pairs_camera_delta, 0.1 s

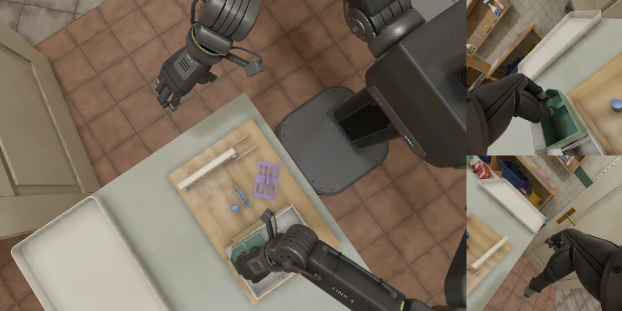R -78 -119 620, 0 9 100, -82 57 -5, 81, tips 13 -10 103, 18 89 104, 3 90 105, -11 90 102, -24 88 86. L 35 240 795, 0 10 100, 80 -59 6, 4, tips 11 -27 104, 20 -43 106, 3 -45 105, -9 -36 47, -18 -35 43. Base. Camera 963, 0 -9 -100

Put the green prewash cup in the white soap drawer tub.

R: position x=+0 y=+0 z=+0 rotation rx=+0.0 ry=-0.1 rz=+0.0 | L: position x=+6 y=+8 z=+8 rotation rx=+0.0 ry=-0.4 rz=-5.0 grip=-4 thumb thumb_x=+5 thumb_y=-30 thumb_z=-15 index index_x=-5 index_y=+19 index_z=-10 middle middle_x=+2 middle_y=+12 middle_z=-7 ring ring_x=+0 ring_y=+1 ring_z=+0 little little_x=+0 little_y=+0 little_z=+0 | base forward=+0 left=+0 turn_left=+0.0
